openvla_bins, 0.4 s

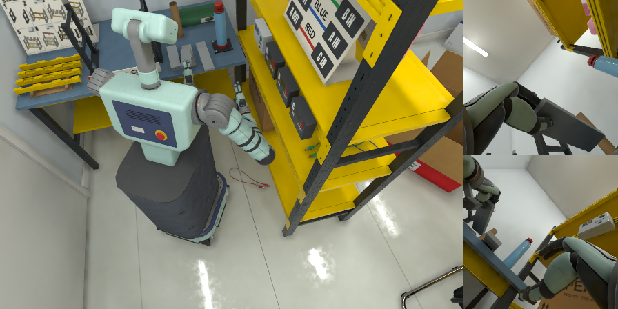R 25 -342 1412, -21 -72 66, -9 -66 -74, 66, tips 13 0 104, 17 78 105, 4 80 105. L -233 -471 1379, -23 -83 50, 4 50 86, 9, tips 13 -27 104, 18 -49 105, 3 -49 105. Base. Camera 1829, -5 -50 -86

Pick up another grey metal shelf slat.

82 96 129 162 120 130 163 128 137 128 128 123 128 129 124 128 112 128 119 128 128 128 0 128 128 128 128 128 128 128 128 128 128 128 128
